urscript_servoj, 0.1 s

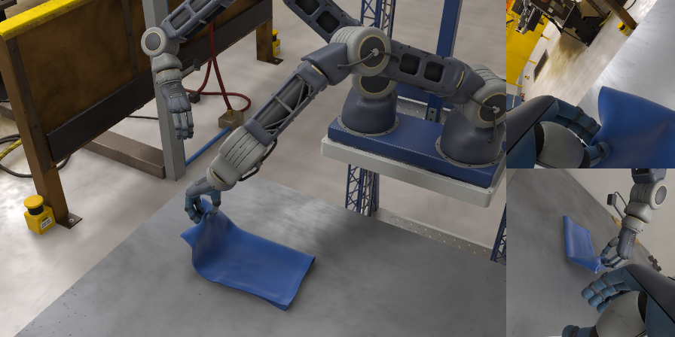R joints 61 38 8 90 38 71 -126, 563 -466 963, 5 7 -100, 60 79 9, 35, tips 13 15 104, 17 63 106, 4 64 105, -11 64 102. L joints -44 57 -24 66 61 47 -90, 738 -281 898, 11 8 -99, -11 99 7, 6, tips 13 -32 103, 18 -51 105, 4 -51 104, -10 -47 102. Torso joints 510. Camera 1534 368 1779, -67 -44 -60, -53 85 -2
servoj([1.0632, 0.6691, 0.1353, 1.5707, 0.6566, 1.2313, -2.1962]) # right
rq_move(143) # right
set_thumb([0.013, 0.015, 0.104]) # right
set_index([0.017, 0.063, 0.106]) # right
set_middle([0.004, 0.064, 0.105]) # right
set_ring([-0.011, 0.064, 0.102]) # right
servoj([-0.7701, 0.9993, -0.4191, 1.1446, 1.0586, 0.8259, -1.5640]) # left
rq_move(236) # left
set_thumb([0.013, -0.032, 0.103]) # left
set_index([0.018, -0.051, 0.105]) # left
set_middle([0.004, -0.051, 0.104]) # left
set_ring([-0.010, -0.047, 0.102]) # left
set_torso([0.510])

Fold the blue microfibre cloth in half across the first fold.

servoj([1.0630, 0.6741, 0.1355, 1.5657, 0.6517, 1.2367, -2.2001]) # right
rq_move(142) # right
set_thumb([0.013, 0.016, 0.104]) # right
set_middle([0.004, 0.063, 0.105]) # right
set_ring([-0.011, 0.063, 0.102]) # right
servoj([-0.6570, 0.8740, -0.3319, 1.3452, 1.2124, 0.8220, -1.8509]) # left
rq_move(255) # left
set_thumb([0.013, -0.038, 0.101]) # left
set_index([0.017, -0.046, 0.104]) # left
set_middle([0.004, -0.050, 0.104]) # left
set_torso([0.511])
